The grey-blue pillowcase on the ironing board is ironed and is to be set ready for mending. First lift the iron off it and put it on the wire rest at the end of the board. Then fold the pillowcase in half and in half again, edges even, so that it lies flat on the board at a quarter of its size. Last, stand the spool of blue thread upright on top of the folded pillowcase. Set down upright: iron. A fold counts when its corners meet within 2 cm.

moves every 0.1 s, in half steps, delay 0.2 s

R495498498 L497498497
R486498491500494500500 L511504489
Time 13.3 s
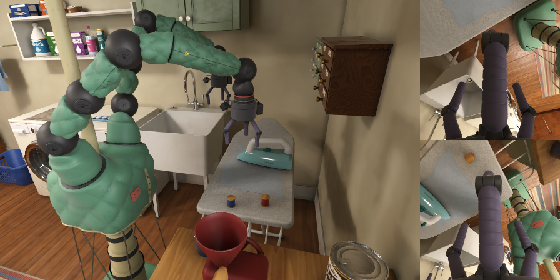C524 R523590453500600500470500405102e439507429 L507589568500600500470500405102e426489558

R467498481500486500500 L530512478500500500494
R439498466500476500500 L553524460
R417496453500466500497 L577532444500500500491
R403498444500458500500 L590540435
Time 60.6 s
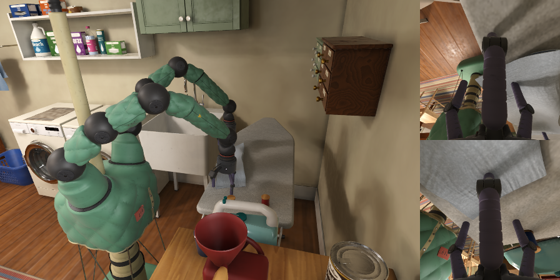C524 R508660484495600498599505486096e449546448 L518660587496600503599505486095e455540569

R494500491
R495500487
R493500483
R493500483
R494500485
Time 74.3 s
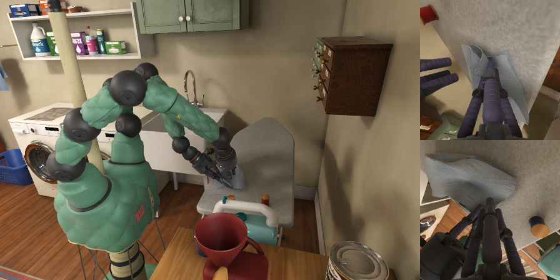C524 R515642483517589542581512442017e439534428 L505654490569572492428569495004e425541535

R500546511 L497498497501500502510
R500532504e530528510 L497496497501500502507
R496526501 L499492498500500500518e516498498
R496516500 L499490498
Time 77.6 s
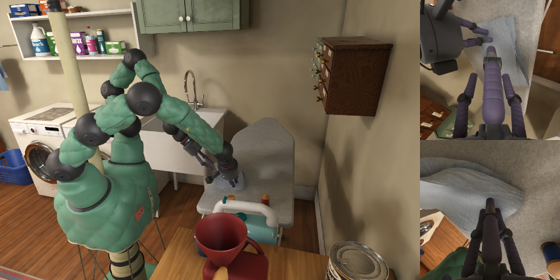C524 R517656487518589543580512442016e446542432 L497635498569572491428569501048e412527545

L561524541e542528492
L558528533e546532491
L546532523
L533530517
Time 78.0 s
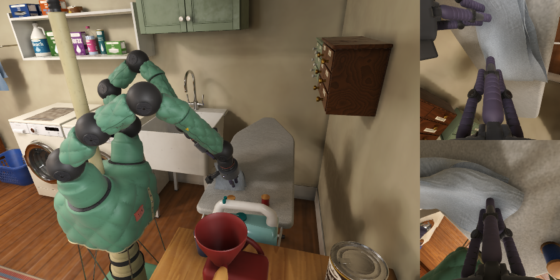C524 R517656487518589543580511442016e446542432 L509638508569572491429569510020e415529546

L522534513
L518532512
L517532511
L515528511
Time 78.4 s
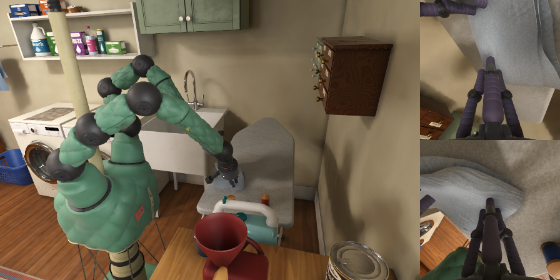C524 R517656487518589543580511442016e446542432 L516644512569572491429569510020e420535544

L515524511
L514522514
L515520516
L515520516
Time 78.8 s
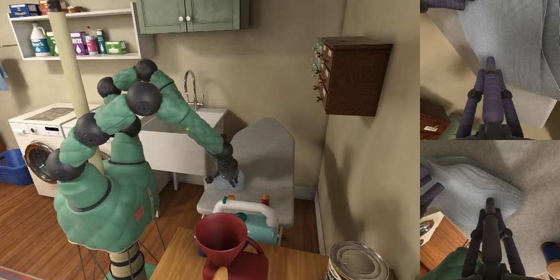C524 R517656487518589543580511442016e446542432 L519649514569572491429570510020e423539544

L515518518
L514514518e534516504
L514508520e530512505
L515506522e528512506
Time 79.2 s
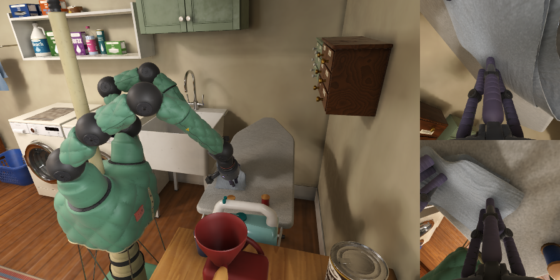C524 R517656487518588543580512442015e447542432 L522653517569572491429569510019e425543543

L515502522e517516504
L513502523e515514505
Le511514502
hold
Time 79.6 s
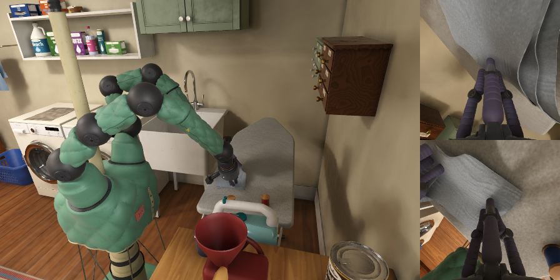C524 R517657488518588543580512442015e447542432 L525655521569572491429570510019e428544544

L499498503
hold
hold
hold
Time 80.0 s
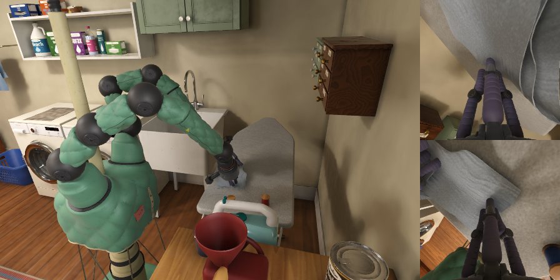C524 R517657488518588543581512442015e447542432 L526655523569572490429570510020e428545545

R497488497 L499480498
R497480497 L499464498
R496472500 L498448501
R491472506 L494446507
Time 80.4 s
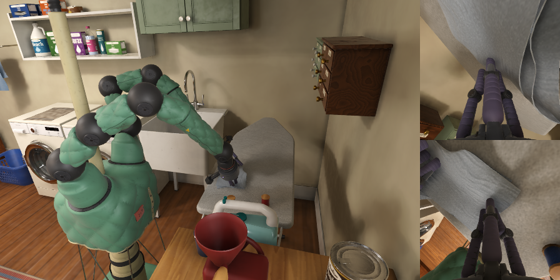C524 R517657488518588543581512442015e447542432 L526655523569572491429569510019e427544545

R488478513501502502500 L491446521
R486486520 L488444535
R486490525501504502500 L487442548
R485492527 L484444553
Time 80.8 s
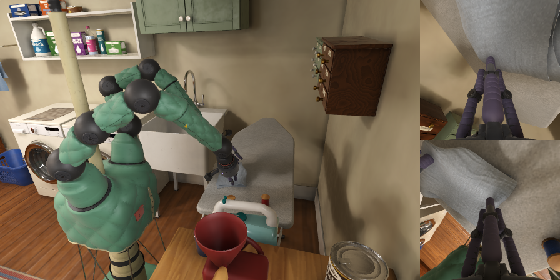C524 R516652488518588543580512442017e445540432 L526646524569572491429570510020e425538546

R485492527503502501500 L485450551
R486494525503502501500 L487456544
L489472528
R494496507
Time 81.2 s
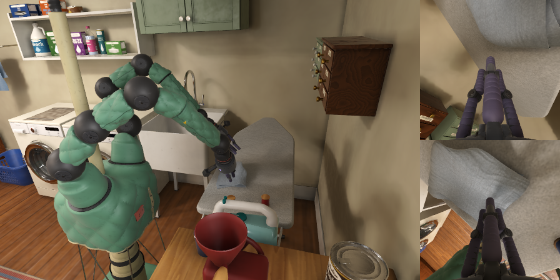C524 R514651493518589543579513440017e444538435 L524637533569572491429570510020e417533548

hold
hold
hold
R491506506
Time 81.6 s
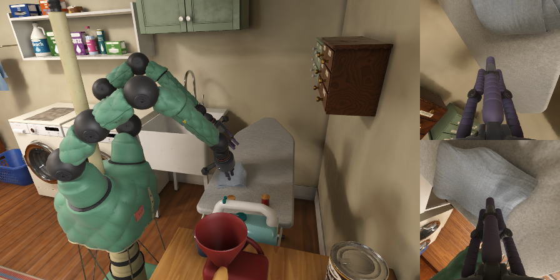C524 R513651495518588544579514440017e444538436 L523634537569572491429570510020e413532548

R485514512
R484520513
R488520509
R494516507
R499512509
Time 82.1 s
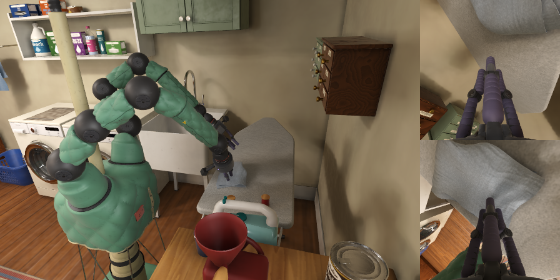C524 R512653497517588544579514440017e444539437 L523634537569572491429570510020e414532548

R503506514
R505504517
R506502521500500500500 L497496499
R506498521
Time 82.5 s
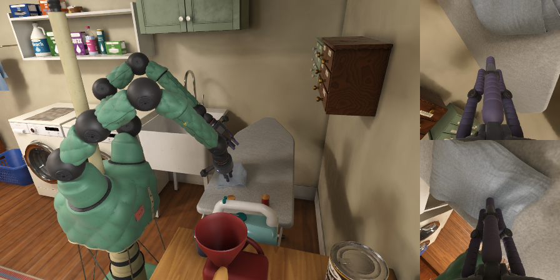C524 R512655498518588544579514440017e445540438 L523634537569572491429570510020e414532548

R504488516
R498478507
R486476492
R473478480
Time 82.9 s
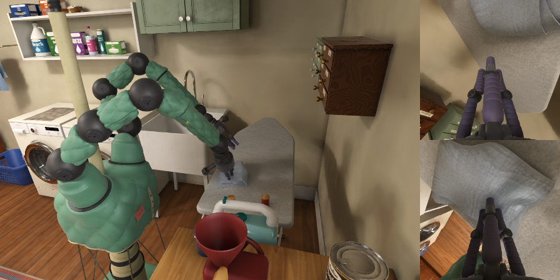C524 R513655502518588543579514440017e446541441 L523634537569572491429570510020e414532548

R463488471
R460494468
R458498469
R461498472
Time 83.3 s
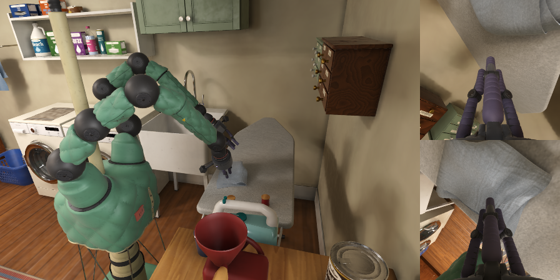C524 R510652500518588543579514440017e443537439 L523634537569572491429570510020e414532548

R471498481
hold
hold
hold
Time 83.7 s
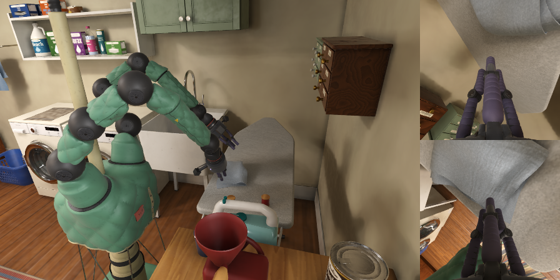C524 R504652495518588544579514440017e440534435 L523634537569572491429570510020e414532548

R512498515
R525496531
R537496546
R536496548
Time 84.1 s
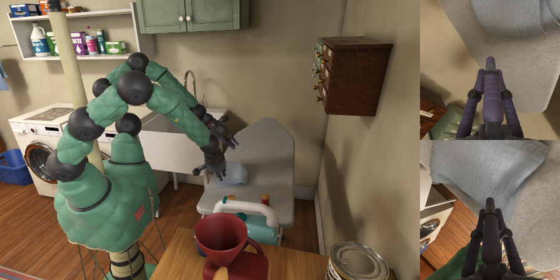C524 R505652496518588544579514440017e440534435 L523634537569572491429570510020e414532548

R531502540
R522508528
R510518515
R504520505
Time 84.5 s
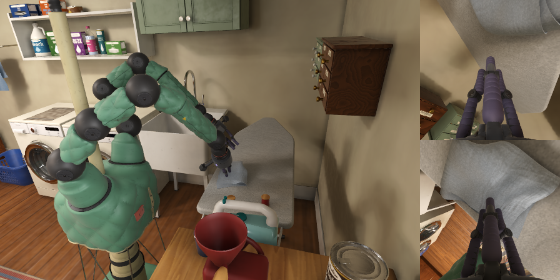C524 R511652504517588543579514440017e443538441 L523634537569572491429570510020e414532548

R498518494
R495512487
R491506478
R488504475
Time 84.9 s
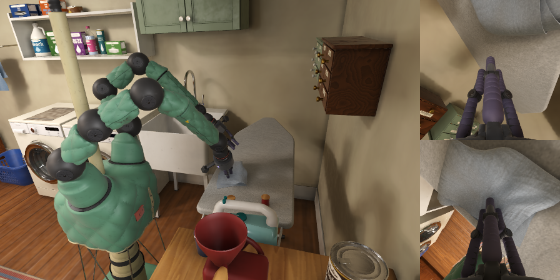C524 R512655505518588543579514440016e446541443 L523634537569572491429570510020e414532548

R488502470
R486500471
R488500470
R486498471
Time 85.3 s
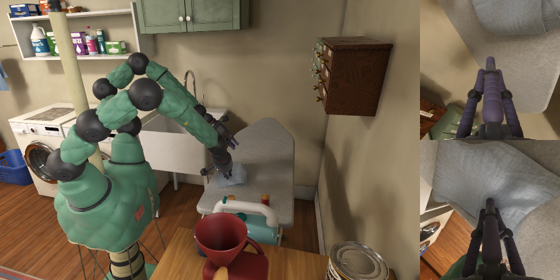C524 R511656501518588544579514440015e445541440 L523634537569572491429570510020e414532548

R488498470
R489498472
R493498481
hold
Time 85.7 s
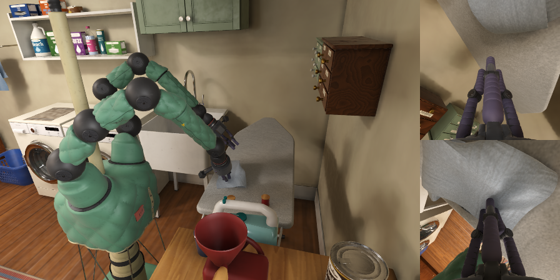C524 R510656496518588544579514440015e444540437 L523634537569572491429570510020e414532548

R497498497
hold
hold
L491500493494494500500
L484502487488486503503
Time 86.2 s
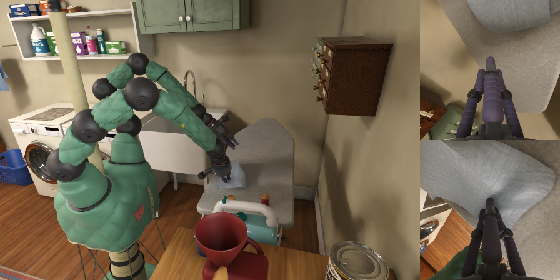C524 R509656494518588544579514440015e444539435 L523634537569572491429570510020e414532548

L475506480480478504500
L471508475474472504500
L468512472469468503500
L465512471469466503500e483522489
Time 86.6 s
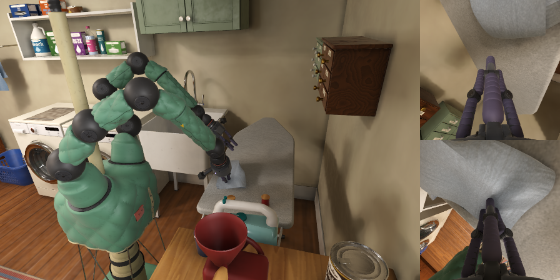C524 R509656494518588544579514440015e444539435 L520635535569572491427569498023e413531548

L465512471469466503500e486520491
L465512471467468504503e486520491
L465512471467468504500e488518492
L465512471468468506500e488520492
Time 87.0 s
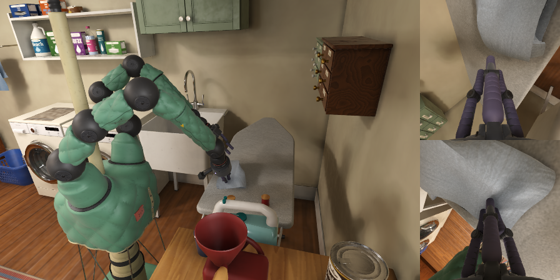C524 R509656494518588544579514440015e444539435 L515638530569572491429564471025e408534547

L465512471470466505500e488522492
L465512471470466505500e489518494
L465512471469468503500e491516495
L466512473469468503504e494512496
